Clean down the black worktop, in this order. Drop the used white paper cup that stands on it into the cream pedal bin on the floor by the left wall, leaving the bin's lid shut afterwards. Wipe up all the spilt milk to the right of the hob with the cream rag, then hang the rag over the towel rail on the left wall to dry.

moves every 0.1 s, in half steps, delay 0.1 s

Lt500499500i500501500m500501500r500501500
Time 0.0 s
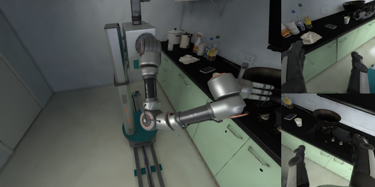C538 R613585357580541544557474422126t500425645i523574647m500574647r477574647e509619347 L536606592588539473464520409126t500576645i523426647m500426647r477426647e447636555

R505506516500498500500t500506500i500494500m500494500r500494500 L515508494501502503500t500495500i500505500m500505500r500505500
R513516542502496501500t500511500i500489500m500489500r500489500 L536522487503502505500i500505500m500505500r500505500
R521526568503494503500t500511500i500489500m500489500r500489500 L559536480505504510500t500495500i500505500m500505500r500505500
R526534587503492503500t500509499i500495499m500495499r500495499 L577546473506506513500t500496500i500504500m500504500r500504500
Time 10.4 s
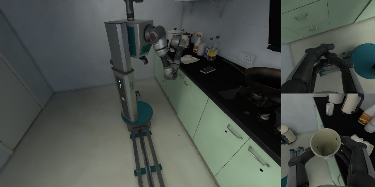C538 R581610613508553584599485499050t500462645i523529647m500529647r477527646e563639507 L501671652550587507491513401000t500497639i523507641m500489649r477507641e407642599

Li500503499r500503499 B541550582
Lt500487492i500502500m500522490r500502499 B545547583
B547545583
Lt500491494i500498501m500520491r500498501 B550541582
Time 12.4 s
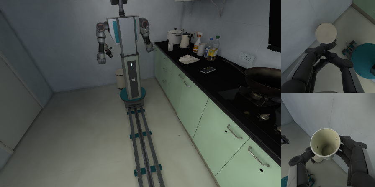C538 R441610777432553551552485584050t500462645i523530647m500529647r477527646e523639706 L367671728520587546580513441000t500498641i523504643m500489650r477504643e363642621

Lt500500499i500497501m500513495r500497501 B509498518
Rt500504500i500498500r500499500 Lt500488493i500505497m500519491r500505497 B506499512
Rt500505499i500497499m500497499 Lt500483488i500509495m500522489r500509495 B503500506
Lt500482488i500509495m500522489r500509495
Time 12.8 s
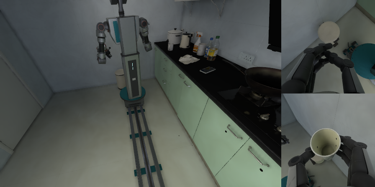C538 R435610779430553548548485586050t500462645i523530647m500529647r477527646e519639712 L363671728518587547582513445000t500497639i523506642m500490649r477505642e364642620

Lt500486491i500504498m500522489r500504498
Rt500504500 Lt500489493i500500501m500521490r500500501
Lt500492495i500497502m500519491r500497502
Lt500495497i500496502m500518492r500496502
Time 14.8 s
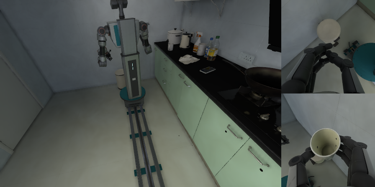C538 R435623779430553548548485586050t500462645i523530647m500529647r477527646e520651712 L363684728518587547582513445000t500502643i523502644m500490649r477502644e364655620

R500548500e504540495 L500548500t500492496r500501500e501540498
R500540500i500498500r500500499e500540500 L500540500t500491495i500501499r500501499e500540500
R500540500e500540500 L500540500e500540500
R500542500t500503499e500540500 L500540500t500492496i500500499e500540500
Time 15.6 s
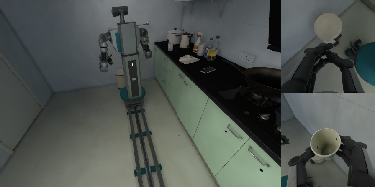C538 R435641779430553548548485586050t500462645i523530647m500529647r477527646e520667711 L363702728518587547582513445000t500501643i523504643m500490649r477504643e364670620

R500540500e501540498 L500540500t500491495i500499500m500514494r500499500e500540500
R500538500e499540502 L500538500t500492495e500540500
R500540500e500540500 L500540500t500493496i500499500r500499500e500540500
R500540500e500540500 L500540500t500489493i500501499m500516493r500501499e498540499
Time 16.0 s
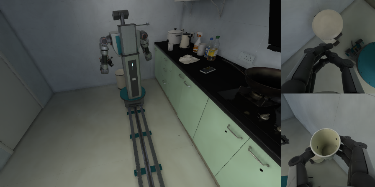C538 R435650779430553548548485586049t500462645i523529646m500529646r477527646e520676711 L363711728518587547582513445000t500501642i523503643m500490649r477503643e364679620

R500540500e499540502 L500540500t500487492i500503499m500517493r500503499e498540499
R500538500e499540502 L500538500t500486492e500540500
R500542500e501540498 L500542500t500485491i500503499m500519492r500503499e500540500
R500542500e501540498 L500542500t500491495i500499501m500516494r500499501e500540500
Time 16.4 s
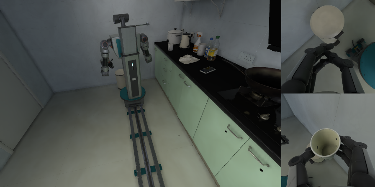C538 R435659779430553548548485586049t500462645i523529646m500529646r477527646e520685711 L363720728518587547582513445000t500499642i523506642m500489649r477506642e364688620

R500538500e499540502 L500538500t500495497i500496502m500513494r500496502e500540500
R500536500e499540502 L500536500t500497499i500495503m500513495r500495503e500540500
R500538500e499540502 L500538500t500496498r500496502e500540500
R500542500e500540500 L500542500t500493496i500499500m500514494r500499500e500540500
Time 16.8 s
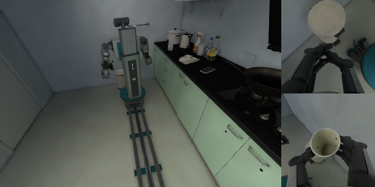C538 R435668779430553548548485586049t500462645i523529646m500529646r477527646e520694711 L363729728518587547582513445000t500501643i523502644m500489649r477502644e364697620

R500540500e500540500 L500540500t500496498i500499500m500512495r500499500e500540500
R500542500m500497500e501540498 L500542500t500494497e500540500
R500540500e500540500 L500540500t500491495i500502499m500515494r500502499e500540500
R500540500i500498500e500540500 L500540500t500490494e500540500
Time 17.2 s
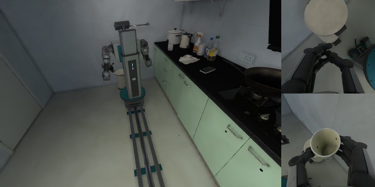C538 R435678779430553548548485586049t500462645i523529646m500529647r477527646e520706711 L363739728518587547582513445000t500501643i523502644m500490649r477502644e364708620

R500540500e500540500 L500540500e500540500
R500540500e500540500 L500540500t500491495e500540500
R500540500t500503500e500540500 L500540500t500491495e500540500
R500538500e499540502 L500538500e500540500
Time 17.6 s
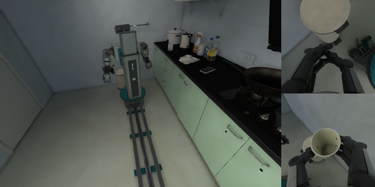C538 R435686779430553548548485586049t500462645i523530647m500529647r477527646e520712711 L363747728518587547582513445000t500500642i523503643m500489649r477503643e364715620

R500540500e500540500 L500540500e500540500
R500538500e499540502 L500538500e500540500
R500540500e500540500 L500540500e500540500
R500540500e501540498 L500542500e500540500
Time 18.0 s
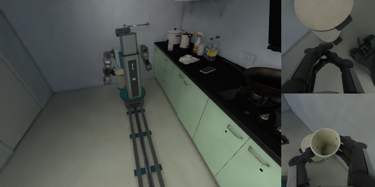C538 R435696779430553548548485586050t500462645i523530647m500529647r477527646e520724711 L363757728518587547582513445000t500500642i523504643m500489649r477503643e364727620

R500540500t500504499e500540500 L500540500e500540500
R500540500e500540500 L500538500e500540500
R500538500e499540502 L500538500e500540500
R500534500e498538506 L500534500e499540502
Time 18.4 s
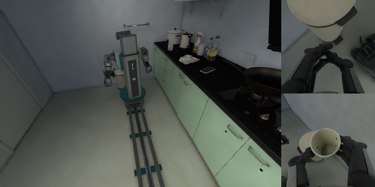C538 R435704779430553548548485586049t500462645i523530647m500529647r477527646e520730711 L363765728518587547582513445000t500500642i523504643m500489649r477503643e364733620

R500528500e494538511 L500528500e499540504
R500520500e496528507 L500520500e499530502
R500514500e499516502 L500514500e500516500
R500508500e501506498 L500508500e500506500
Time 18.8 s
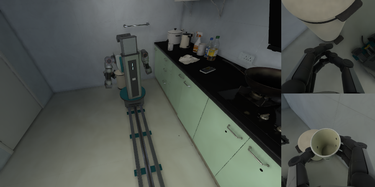C538 R435709779430553548548485586049t500462645i523530647m500529647r477527646e519738712 L363770728518587547582513445000t500500642i523504643m500489649r477503643e364741620

hold
hold
hold
hold
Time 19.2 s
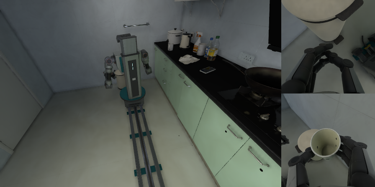C538 R435710779430553548548485586049t500462645i523530647m500529647r477527646e519739712 L363771728518587547582513445000t500500642i523504643m500489649r477503643e364742620

hold
hold
hold
hold
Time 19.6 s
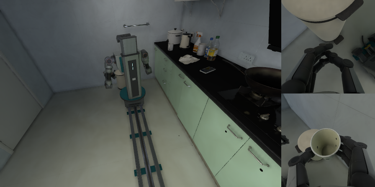C538 R435710779430553548548485586049t500462645i523530647m500529647r477527646e519739712 L363771728518587547582513445000t500500642i523504643m500489649r477503643e364742620

hold
hold
hold
hold
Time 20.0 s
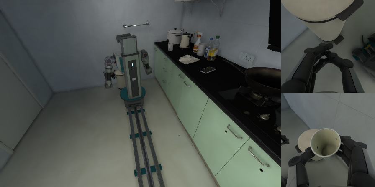C538 R435710779430553548548485586049t500462645i523530647m500529647r477527646e519739712 L363771728518587547582513445000t500500642i523504643m500489649r477503643e364742620

hold
L513528504
L530556510e508500494
L542576514e504500495
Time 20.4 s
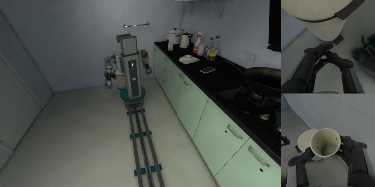C538 R435710779430553548548485586049t500462645i523530647m500529647r477527646e519739712 L365775728518587547582513445000t500500642i523504643m500489649r477503643e365742620

L547588516e519504500
L549594517e535508508
L549594517e540508511
L551594517e539506517
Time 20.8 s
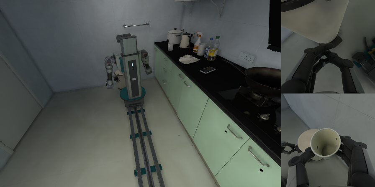C538 R435710779430553548548485586049t500462645i523530647m500529647r477527646e519739712 L376795732518587546582513445000t500500642i523504643m500489649r477504643e369743621

L551594517500498500500e530504523
L549592517e505504529
L542588518
L530578518
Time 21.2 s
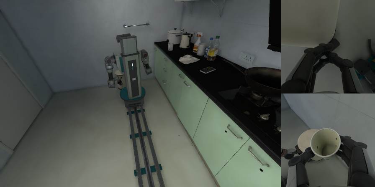C538 R435710779430553548548485586049t500462645i523530647m500529647r477527646e519739712 L388818736518587546583512445000t500500642i523504643m500489649r477504643e374745629

L520568517
L511564518
L508560522
L504552518e484496547
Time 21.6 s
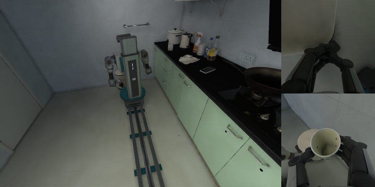C538 R435710779430553548548485586049t500462645i523530647m500529647r477527646e519739712 L391831740518587547583512445000t500500642i523504643m500489649r477504643e375745636

L500544513e480496540
L497536508t500492496i500498501e482496534
R496502499 L500532506t500493496i500495502m500514494r500499500e481494532
R478516497500498500500 L499530504e487494532
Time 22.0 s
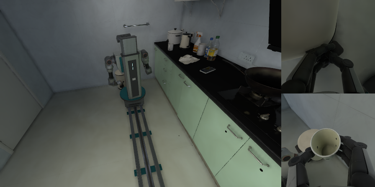C538 R435710779430553548548485586049t500462645i523530647m500529647r477527646e519739712 L391840742517586547583513445000t500500642i523510640m500489649r477505642e371744644

R455536495499496497500 L501540503t500490495i500494504m500516494r500499502e496496537
R435550493499494496500 L502548501t500487492i500494503m500518492r500501502e493494546
R423558491499492496500 L503548499e491492552
R417560489499492497500 L503536499t500491495i500491505m500516493r500497504e495494540
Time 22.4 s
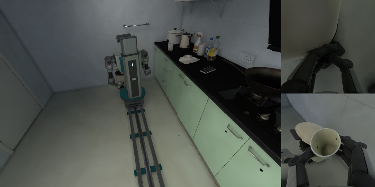C538 R424718777430555545545485588049t500462645i523530647m500529647r477527646e515740710 L391845742517586549583514446000t500499642i523513638m500489649r477507639e369743649

R417560489499492497500
R418560487499492496500e459504490 Lt500493496i500491505m500515494
R420560488501490496500e455502489 Lt500494497i500491504m500514494r500494505
R420560488499490497500 Lt500495497
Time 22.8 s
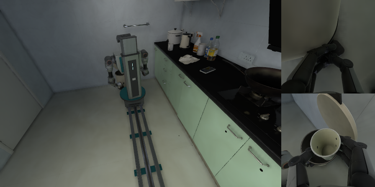C538 R405732775428557541539484591049t500462645i523530647m500529647r477527646e505742708 L391848742517586547583513445000t500499642i523511640m500489649r477508639e368743653

R422558488499492497500 Lt500494497
R436546491501494498500 Li500492504
R456532494501496498500e472500497 Lt500492496m500515494r500496504
R478518497 Lr500495504
